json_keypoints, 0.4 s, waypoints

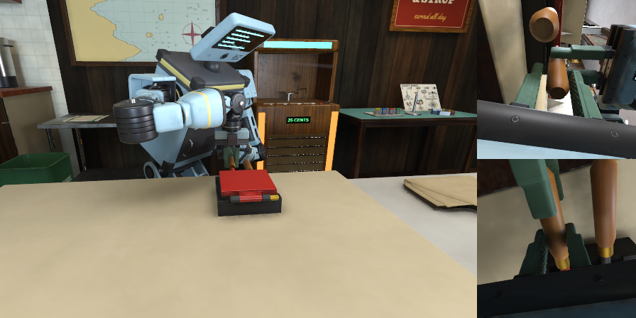R 375 -194 63, 0 -1 -100, 74 67 -1, 24. L 345 -157 60, 67 -74 0, -13 -11 98, 35. Base. Camera 901 -883 373, -55 77 -32, 81 59 0
{"right": {"points": [375.4, -192.9, 183.1, 359.0, -208.4, 63.2, 391.2, -179.1, 62.9]}, "left": {"points": [264.6, -68.2, 59.5, 341.6, -160.2, 87.1, 348.9, -153.9, 33.1]}, "base": [0.0, 0.0, 0.000]}

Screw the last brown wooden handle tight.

{"right": {"points": [375.4, -193.0, 183.9, 367.6, -200.8, 63.9, 382.8, -187.1, 63.8]}, "left": {"points": [274.1, -81.3, 59.8, 351.0, -173.3, 87.2, 358.3, -167.0, 33.2]}, "base": [0.1, 0.1, 0.000]}
